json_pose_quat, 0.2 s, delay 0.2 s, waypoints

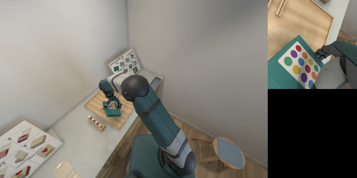R 327 421 133, -56 24 -80, 45 -72 -53, 96, tips 15 -17 120, 21 112 121, 4 111 122. Base. Head 9 51. Camera 15 185 815, 62 10 -78, 16 -99 0
{"arm": {"position": [0.327, 0.421, 0.133], "rotation": [0.213, -0.897, -0.306, 0.239], "gripper": 0.096, "thumb": [0.015, -0.017, 0.120], "index": [0.021, 0.112, 0.121], "middle": [0.004, 0.111, 0.122]}, "base": [0.000, 0.000, 0.000], "head": [0.159, 0.890]}

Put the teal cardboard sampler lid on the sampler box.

{"arm": {"position": [0.281, 0.454, 0.133], "rotation": [0.230, -0.727, -0.602, 0.237], "thumb": [0.014, -0.011, 0.121], "index": [0.021, 0.100, 0.125], "middle": [0.004, 0.105, 0.123]}, "base": [0.000, 0.000, 0.001]}
